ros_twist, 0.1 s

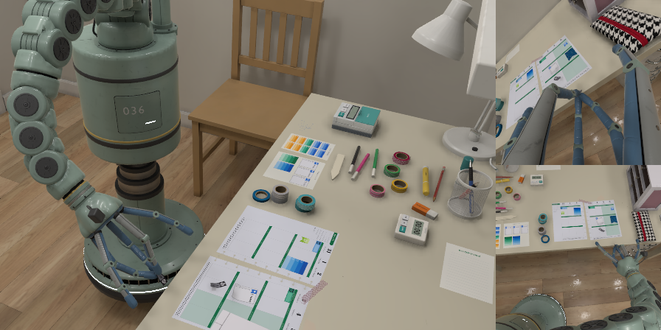R 665 -80 42, 54 54 -65, -46 -45 -76, 0, tips 0 -4 193, 103 -33 189, 4 5 193, -4 5 193, -103 -33 189. Camera 1366 -188 807, -75 32 -58, 36 93 4

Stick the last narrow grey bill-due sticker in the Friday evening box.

twist: {linear: {x: 0.000, y: 0.000, z: 0.000}, angular: {x: 0.00, y: 0.00, z: 0.00}}
gripper: {position: 0.006}
thumb: {thumb_x: 0.000, thumb_y: 0.000, thumb_z: 0.000}
index: {index_x: 0.000, index_y: 0.000, index_z: 0.000}
middle: {middle_x: 0.000, middle_y: 0.000, middle_z: 0.000}
ring: {ring_x: 0.000, ring_y: 0.000, ring_z: 0.000}
little: {little_x: 0.000, little_y: 0.000, little_z: 0.000}
